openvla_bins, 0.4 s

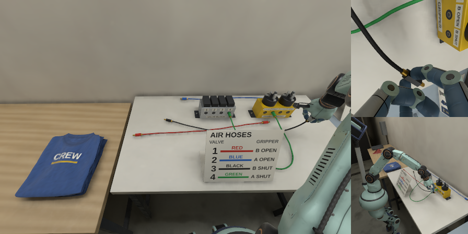R 638 12 713, 27 45 85, 68 -71 16, 19, tips 0 28 100, 10 4 142, -13 0 142. Base. Camera 670, 0 -67 -74

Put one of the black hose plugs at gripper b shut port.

133 113 145 127 91 88 7 128 128 128 128 128 128 128 128 128 128 128 128
